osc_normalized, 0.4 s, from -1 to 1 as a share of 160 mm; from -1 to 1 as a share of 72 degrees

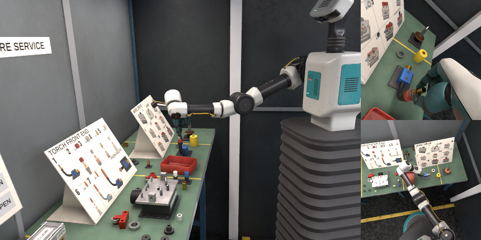R 580 -300 154, -4 -2 -100, -43 -90 3, 2, tips 16 34 124, 16 58 125, 7 45 63, -10 42 56, -22 42 51. Base. Camera 775 1044 600, -14 -95 -27, -99 16 -4

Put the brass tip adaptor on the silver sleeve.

[-0.004, 0.004, -0.003, 0.000, 0.001, 0.137, 0.86, -0.010, -0.112, 0.031, -0.019, 0.119, 0.036, 0.000, 0.000, 0.000, 0.000, 0.000, 0.000, 0.000, 0.000, 0.000, 0.000, 0.000, 0.000]
